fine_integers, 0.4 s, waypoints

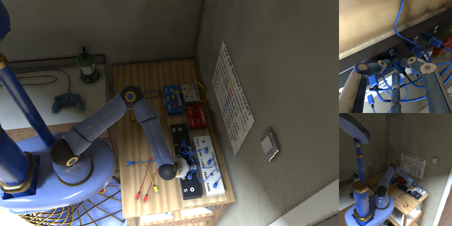R 562 -22 851, 44 38 -81, 57 58 58, 25, tips 0 -18 146, 17 10 146, -20 12 146. Base. Camera 350 -536 2098, 12 55 -83, 99 -15 4
56181,-2198,85098,10656,25443,7959,2464,0,-1772,14568,1731,977,14634,-1982,1235,14613,0,0,0

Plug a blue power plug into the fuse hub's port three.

56465,-1761,85391,11366,25417,7907,3162,0,-2108,14646,1854,1093,14655,-2337,1546,14720,34,43,2
